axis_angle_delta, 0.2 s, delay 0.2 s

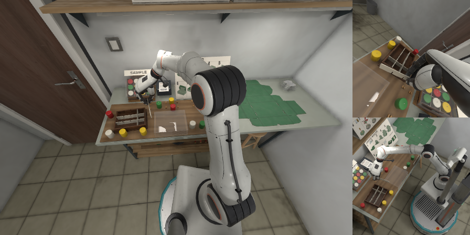R 521 453 133, 5 3 -100, -35 94 1, 0, tips 21 57 177, 34 74 178, 9 77 177, -14 61 80, -31 60 72. Camera 14 171 697, 58 10 -81, 18 -98 0

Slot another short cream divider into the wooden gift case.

position: -4.1 9.4 -0.3; rotation: 0.98 -0.09 0.16 2.6; gripper: 0.0; thumb: 0.2 1.2 -0.5; index: -0.2 -0.7 -0.3; middle: 0.0 -0.5 -0.2; ring: 0.0 0.0 0.0; little: 0.1 0.0 0.0
